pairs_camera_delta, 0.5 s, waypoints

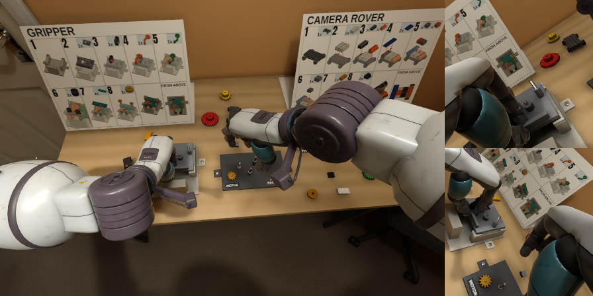R 54 14 510, -1 49 87, -68 -64 36, 45, tips 20 13 151, 21 103 152, 8 54 93. L -140 49 581, -1 34 94, 7 94 -34, 1, tips 21 -45 152, 28 -65 155, 7 -66 154. Base. Camera 601, 0 -49 -87

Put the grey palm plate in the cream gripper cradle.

R: position x=+0 y=+0 z=+0 grip=-1 thumb thumb_x=+0 thumb_y=+0 thumb_z=+0 index index_x=+0 index_y=+0 index_z=+0 middle middle_x=+0 middle_y=+0 middle_z=+0 | L: position x=+0 y=+4 z=+7 rotation rx=+0.1 ry=+0.0 rz=+0.0 grip=-1 thumb thumb_x=+4 thumb_y=-33 thumb_z=-14 index index_x=+1 index_y=+24 index_z=-11 middle middle_x=+0 middle_y=+12 middle_z=-6
